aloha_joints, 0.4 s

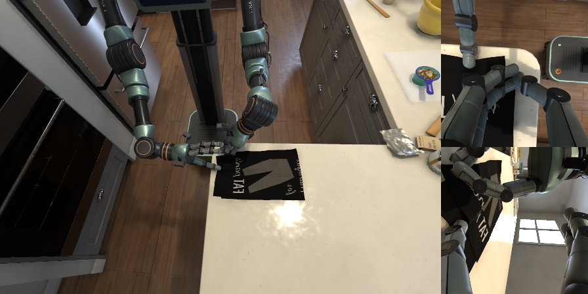R joints 42 -16 25 80 -69 -114, 591 162 1000, 8 99 -10, -4 10 99, 126, tips 0 -75 146, 12 74 147, -12 74 147. L joints 19 9 88 37 -103 8, 524 182 945, 4 -47 -88, -100 -2 -3, 0, tips 0 5 144, 12 -2 146, -12 -2 146. Torso joints 828. Camera 859 242 1586, -47 -11 -88, -6 99 -9
[0.336, 0.149, 1.535, 0.651, -1.800, 0.137, 0.00, 0.000, 0.005, 0.144, 0.012, -0.002, 0.146, -0.012, -0.002, 0.146, 0.733, -0.273, 0.434, 1.391, -1.210, -1.987, 1.00, 0.000, -0.075, 0.146, 0.012, 0.074, 0.147, -0.012, 0.074, 0.147, 0.828]

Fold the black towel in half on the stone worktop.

[0.334, 0.147, 1.516, 0.647, -1.783, 0.125, 0.00, 0.000, 0.000, 0.142, 0.012, 0.002, 0.144, -0.012, 0.002, 0.145, 0.737, -0.271, 0.422, 1.391, -1.208, -1.991, 1.00, 0.000, -0.082, 0.142, 0.012, 0.074, 0.147, -0.012, 0.074, 0.147, 0.828]
